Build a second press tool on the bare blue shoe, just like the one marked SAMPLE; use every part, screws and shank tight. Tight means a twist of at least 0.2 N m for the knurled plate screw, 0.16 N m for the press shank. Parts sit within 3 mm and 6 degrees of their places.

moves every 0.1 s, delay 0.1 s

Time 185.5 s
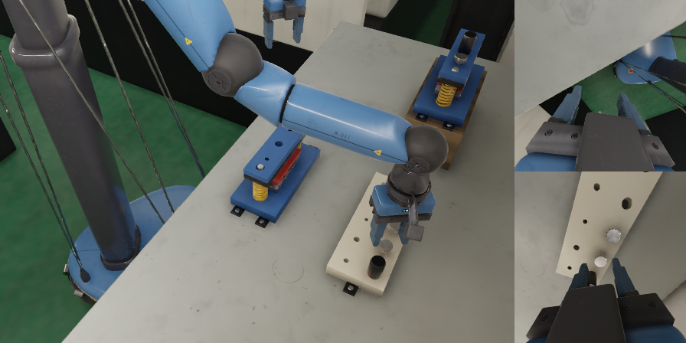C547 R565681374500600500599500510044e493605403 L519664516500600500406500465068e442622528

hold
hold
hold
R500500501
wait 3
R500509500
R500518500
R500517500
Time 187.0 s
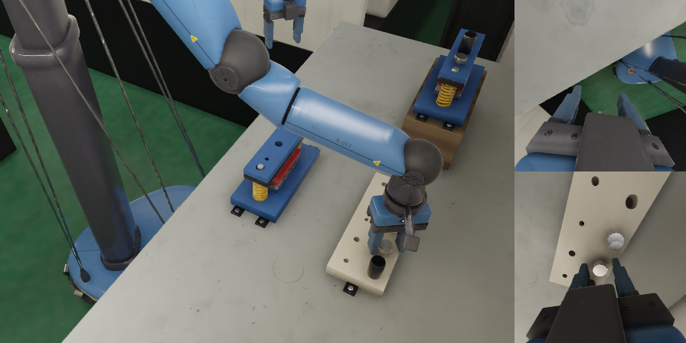C547 R566689374500600500599500510044e496603402 L519664516500600500406500465068e442622528

R500500500
hold
hold
hold
hold
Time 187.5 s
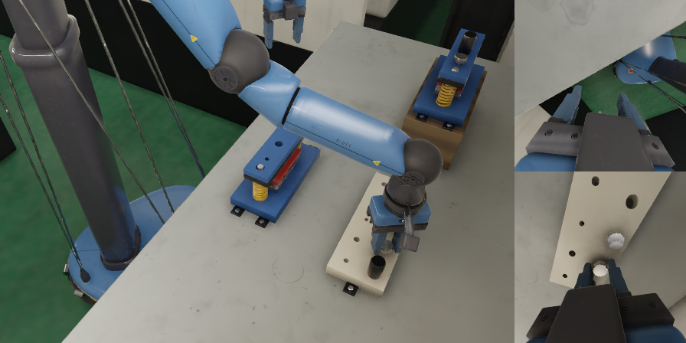C547 R566689374500600500600500510025e496603402 L519664516500600500406500465068e442622528

hold
hold
R500484500
R499467501500499500500
R493455505500496500500
R485451510500492500500
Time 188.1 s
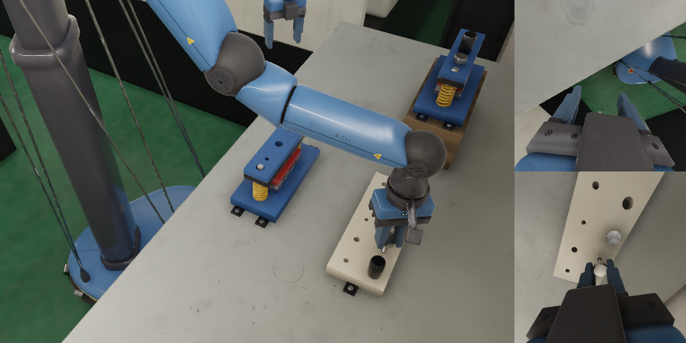C547 R566682374500600500599500511025e493605403 L519664516500600500406500465068e442622528

R474456519500485500500
R463466527500479500500
R457479530500476501500
R455488532501475501500
R455493532501474501500
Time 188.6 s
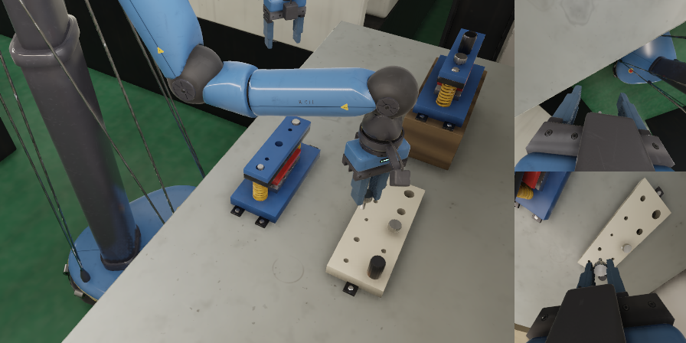C547 R550662385501600499592499540025e475616411 L519664516500600500406500465068e442622528

R454495532500474501500
R454496532500474501500
R455496533500474501500
R457496531501476501500
R459496529501477500500
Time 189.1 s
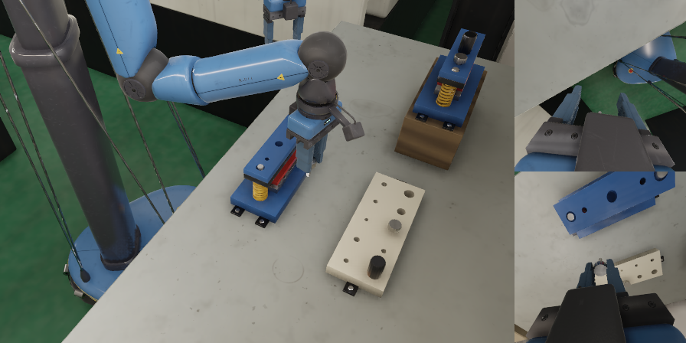C547 R528659401500600499566500575025e451622420 L519664516500600500406500465068e442622528

R466497524500480500500
R473498519500484501500
R483501512501490501500
R491504506501495500500
R497504503
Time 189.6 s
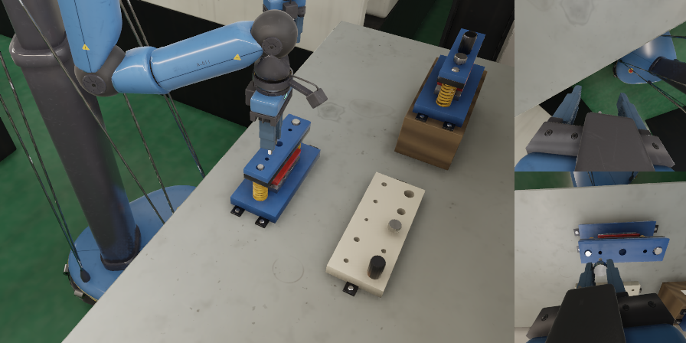C547 R510657414500600500535500594025e433622423 L519664516500600500406500465068e442622528

hold
hold
hold
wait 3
R499504499
R499509499
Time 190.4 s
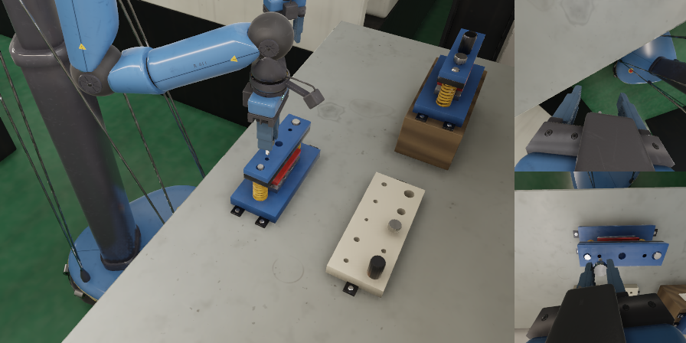C547 R509658415500600500533500594025e432621423 L519664516500600500406500465068e442622528

R499510500
R499508500
R500508500
R500510500
R500510500
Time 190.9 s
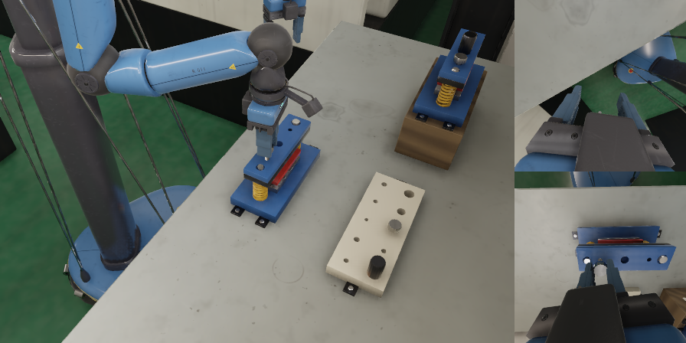C547 R508663415500600500533500594025e430621423 L519664516500600500406500465068e442622528

R499508500
R499504500
hold
hold
R500501500500512500500
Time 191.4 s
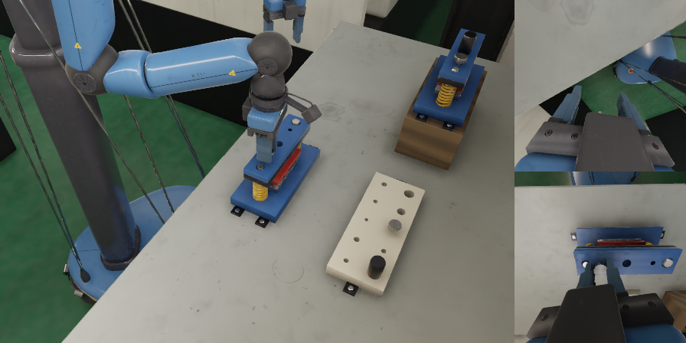C547 R508667415500600500533500594025e430621423 L519664516500600500406500465068e442622528

R500501500500527500500
R500501500500542500500
R500501500500553500500
R500501500500559500500
R500501500500560500500
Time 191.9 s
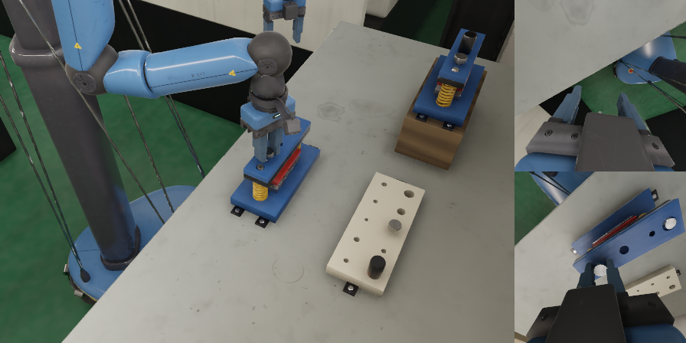C547 R508667415500600500586499552025e430621423 L519664516500600500406500465068e442622528

R500501500500560500500
R500501500500560500500
R500501500500560500500
R500501500500560500500
R500501500501559500500
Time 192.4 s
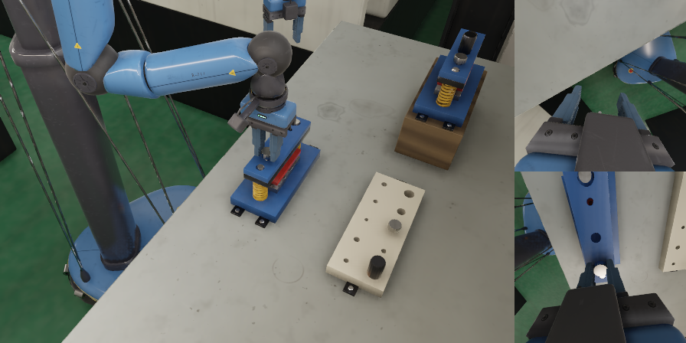C547 R508667415501600500584499445025e430621423 L519664516500600500406500465068e442622528

R500501500501560500500
R500501500500560500500
R500501500500560500500
R500501500501560500500
R500501500501560500500
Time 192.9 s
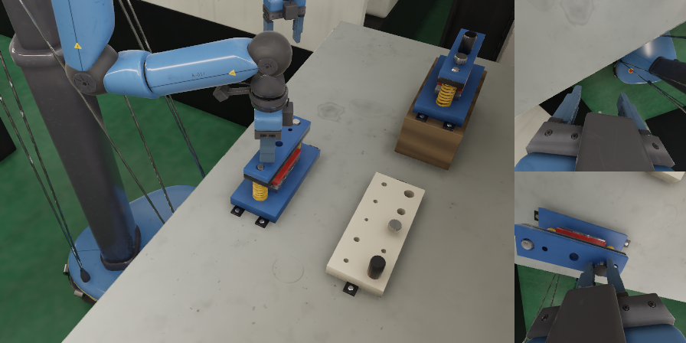C547 R509667415500600500487500401025e430621423 L519664516500600500406500465068e442622528

R500501500500560500500
R500500500501560500500
R500500500501560500500
R500500500500559500500
R500500500500559500500
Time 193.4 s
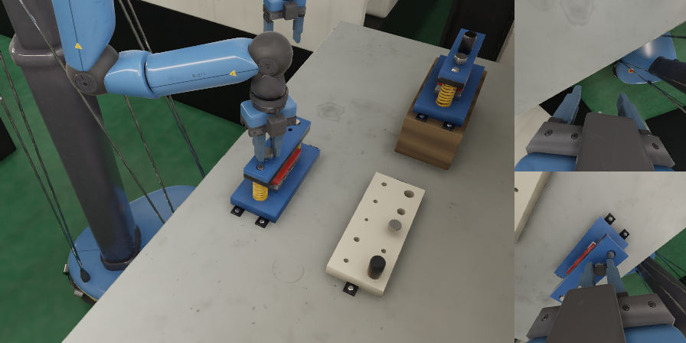C547 R508667415500600500405500469025e430621423 L519664516500600500406500465068e442622528

R500500500500559500500
R500500500500559500500
R500500500500559500500
R500500500500559500500
R500500500500557500514
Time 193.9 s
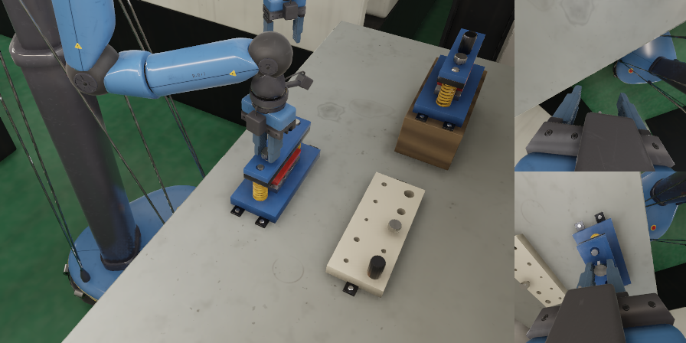C547 R508667415500600500431500572025e430621423 L519664516500600500406500465068e442622528

R500500500500547500508
R500500500500532500500
R500500500500506500500
R500500500500480500500
R500500500500460500500
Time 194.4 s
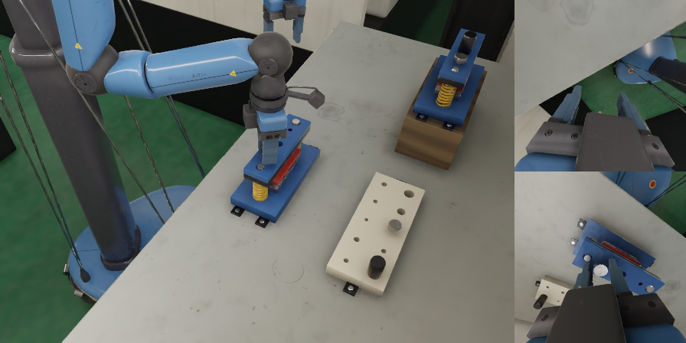C547 R508667415500600500475500597033e430621423 L519664516500600500406500465068e442622528

R500500500500447500500
R499500500500442500500
R499500500500441500500
R500499500500440500500
R500499500500441500500
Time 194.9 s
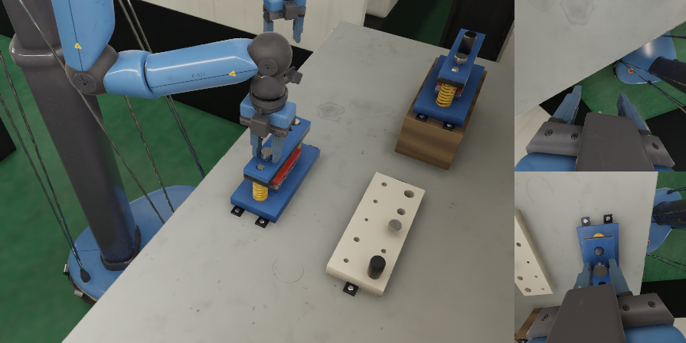C547 R508667415500600500405500530033e430621423 L519664516500600500406500465068e442622528

R500500500500441500500
R500500500500441500500
R500500500500441500500
R500500500500441500500
R500500500500441500500
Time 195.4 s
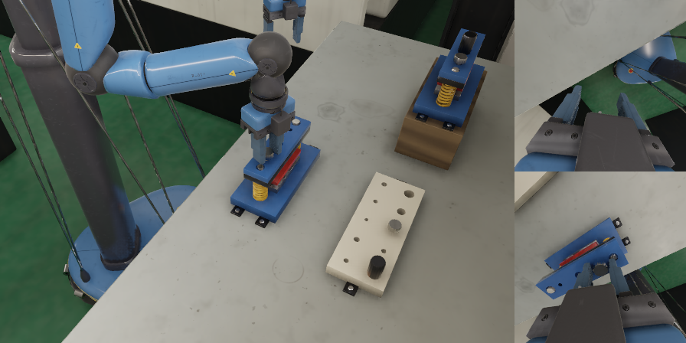C547 R508667415500600500432500427033e430621423 L519664516500600500406500465068e442622528

R500500500500441500500
R500500500500441500500
R500499500500441500500
R500499500500441500500
R500500500499441500500
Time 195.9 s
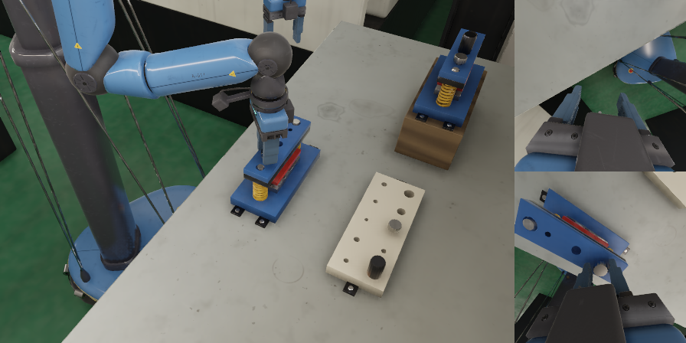C547 R508667415500600501536500407033e430621423 L519664516500600500406500465068e442622528

R500500500499441500500
R499500500500441500500
R499500500500441500500
R500500500500441500500
R500499500500441500500
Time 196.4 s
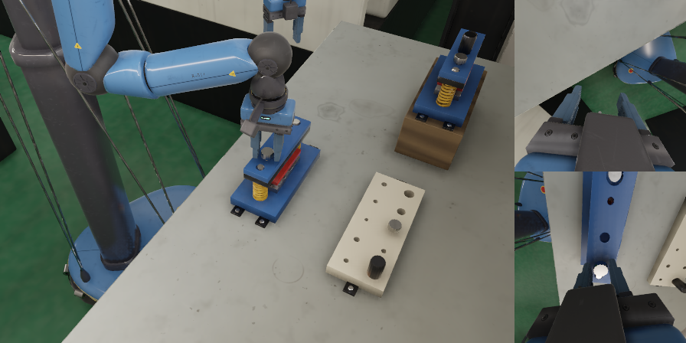C547 R508667415500600500598500481033e430621423 L519664516500600500406500465068e442622528

R500499500500443500481
R500500500500453500500
R500500500500468500500
R500500500500494500500
R500500500500520500500
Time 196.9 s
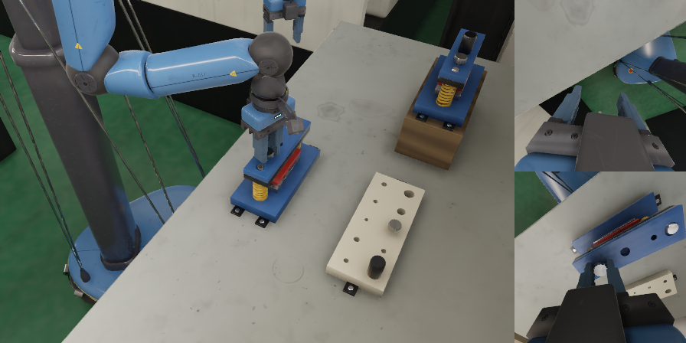C547 R508667415500600500574500567025e430621423 L519664516500600500406500465068e442622528

R500500500500541500500
R500500500500553500500
R500500500500558500500
R500500500500559500500
R500500500500559500500
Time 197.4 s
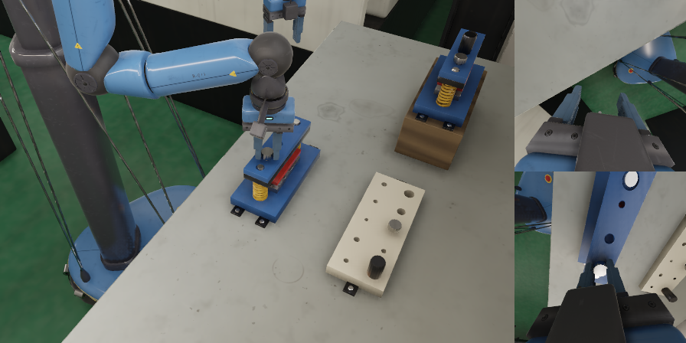C547 R508667415500600500599500486025e430621423 L519664516500600500406500465068e442622528

R500500500500559500500
R500500500500559500500
R500500500500560500500
R500500500500559500500
R500500500500559500500
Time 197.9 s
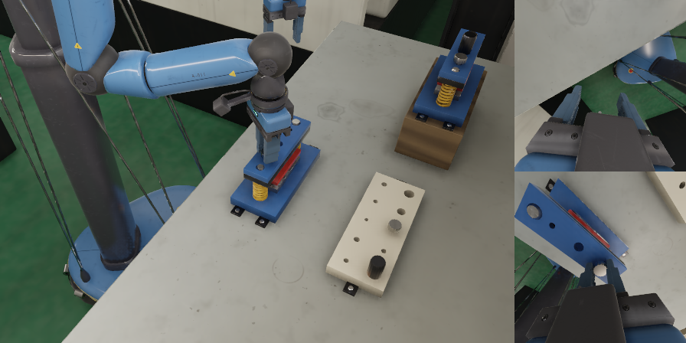C547 R508667415500600500530500405025e430621423 L519664516500600500406500465068e442622528

R500500500500559500500
R500500500500559500500
R500500500500559500500
R500500500500560500500
R500500500500560500500
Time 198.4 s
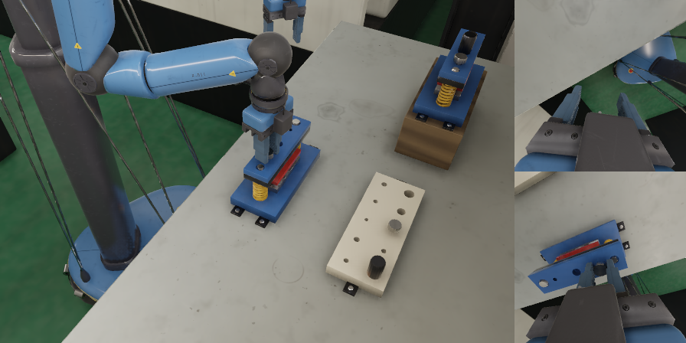C547 R508667415500600500428500431025e430621423 L519664516500600500406500465068e442622528

R500500500500559500500
R500500500500559500500
R500500500500559500500
R500500500500559500500
R500500500500559500500
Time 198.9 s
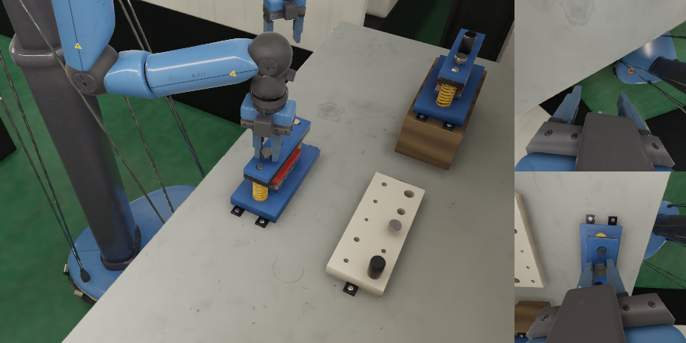C547 R508667415500600500406500535025e430621423 L519664516500600500406500465068e442622528

R500500500500559500500
R500500500500557500515
R500500500500547500508
R500500500500534500500
R500500500500518500500
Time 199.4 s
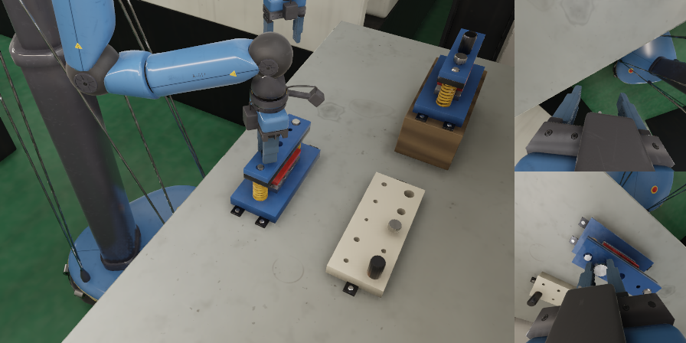C547 R508667415500600500478500598025e430621423 L519664516500600500406500465068e442622528

R500500500500506500500
hold
hold
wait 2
R500499500500487500500
R500500500500473500500
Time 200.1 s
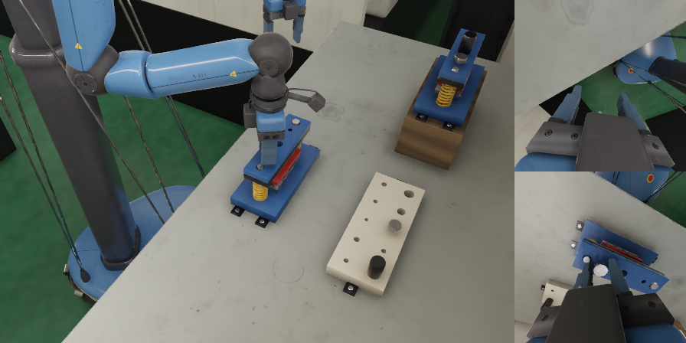C547 R508667415500600500488500599033e430621423 L519664516500600500406500465068e442622528

R500500500500458500500
R499500500500447500500
R499499500500442500500
R500500500500441500500
R500500500501441500500
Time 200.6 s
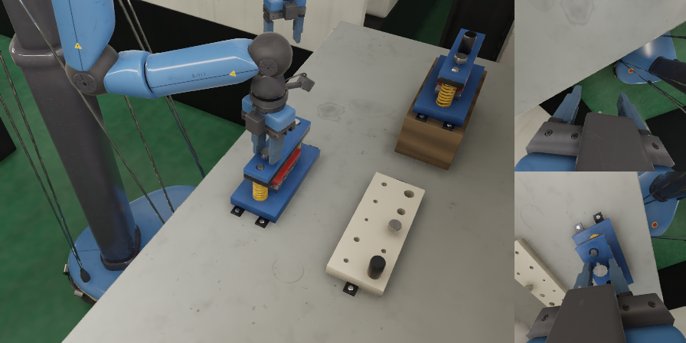C547 R508667415500600500420500560033e430621423 L519664516500600500406500465068e442622528

R500500500501441500500
R500499500500441500500
R500500500500441500500
R500500500500441500500
R500500500500441500500
